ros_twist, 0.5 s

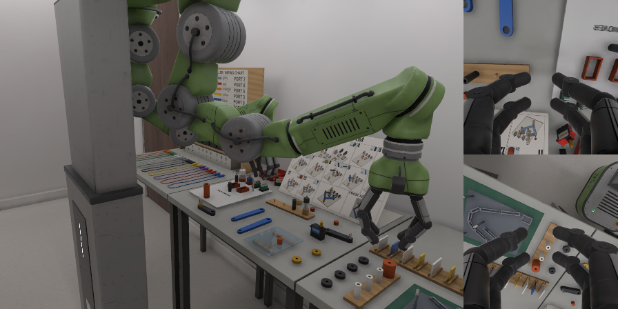R 237 -550 196, 0 0 -100, -45 89 0, 30, tips 18 -23 146, 18 23 147, -18 23 147, -18 -23 147. L 477 42 107, 0 -1 -100, -7 100 -1, 25, tips 18 21 147, 18 -20 146, -18 -20 146, -18 21 146. Base. Camera -312 -790 480, 59 77 -25, 80 -60 2

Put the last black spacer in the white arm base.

right_twist: {linear: {x: -0.001, y: 0.000, z: 0.000}, angular: {x: 0.00, y: 0.00, z: 0.00}}
right_gripper: {position: 0.030}
right_thumb: {thumb_x: 0.000, thumb_y: 0.000, thumb_z: 0.000}
right_index: {index_x: 0.000, index_y: 0.000, index_z: 0.000}
right_middle: {middle_x: 0.000, middle_y: 0.000, middle_z: 0.000}
right_ring: {ring_x: 0.000, ring_y: 0.000, ring_z: 0.000}
left_twist: {linear: {x: 0.069, y: -0.215, z: -0.019}, angular: {x: 0.02, y: 0.01, z: 1.03}}
left_gripper: {position: 0.024}
left_thumb: {thumb_x: 0.000, thumb_y: 0.000, thumb_z: 0.000}
left_index: {index_x: 0.000, index_y: 0.000, index_z: 0.000}
left_middle: {middle_x: 0.000, middle_y: 0.000, middle_z: 0.000}
left_ring: {ring_x: 0.000, ring_y: 0.000, ring_z: 0.000}
cmd_vel: {linear: {x: 0.000, y: 0.000}, angular: {z: 0.000}}
